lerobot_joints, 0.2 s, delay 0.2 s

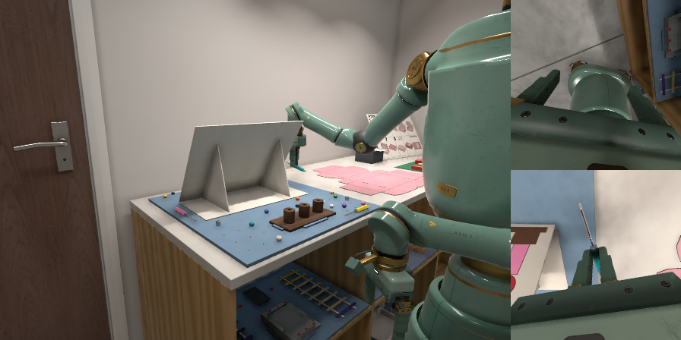R joints 22 36 29 85 138 156 -52, 378 -582 886, 0 1 -100, -71 -71 -1, 13. L joints 5 1 -27 97 39 -117 66, 334 99 698, 0 0 -100, 0 -100 0, 110. Torso joints 343. Base. Camera 657 617 1142, -9 -97 -23, -100 10 0
{"right_j1.pos": 21.6, "right_j2.pos": 36.4, "right_j3.pos": 29.4, "right_j4.pos": 84.5, "right_j5.pos": 138.0, "right_j6.pos": 156.1, "right_j7.pos": -51.8, "right_grip.pos": 12, "left_j1.pos": 4.7, "left_j2.pos": 0.6, "left_j3.pos": -27.1, "left_j4.pos": 97.0, "left_j5.pos": 38.8, "left_j6.pos": -116.8, "left_j7.pos": 66.2, "left_grip.pos": 100, "t1.pos": 343.1, "forward.pos": 0.0, "left.pos": 0.0, "turn_left.pos": 0.0}

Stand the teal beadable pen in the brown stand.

{"right_j1.pos": 14.8, "right_j2.pos": 33.2, "right_j3.pos": 35.4, "right_j4.pos": 97.9, "right_j5.pos": 137.6, "right_j6.pos": 154.4, "right_j7.pos": -51.5, "right_grip.pos": 8, "left_j1.pos": 4.7, "left_j2.pos": 0.6, "left_j3.pos": -27.1, "left_j4.pos": 97.0, "left_j5.pos": 38.7, "left_j6.pos": -116.8, "left_j7.pos": 66.2, "left_grip.pos": 100, "t1.pos": 343.1, "forward.pos": 0.0, "left.pos": -0.1, "turn_left.pos": 0.0}
